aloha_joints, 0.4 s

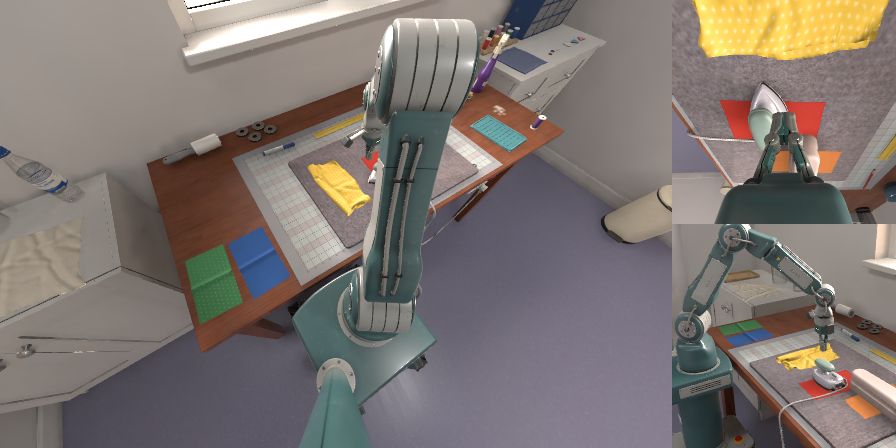R joints 35 25 106 0 49 -125, 416 -279 115, 0 -1 -100, 100 1 0, 0. Base. Camera -3 118 665, 41 -26 -88, -54 -84 0
[0.613, 0.435, 1.852, -0.005, 0.850, -2.186, 0.00, 0.000, 0.000, 0.000]

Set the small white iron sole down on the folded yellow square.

[0.629, 0.434, 1.852, -0.010, 0.851, -2.229, 0.01, 0.000, 0.000, 0.000]
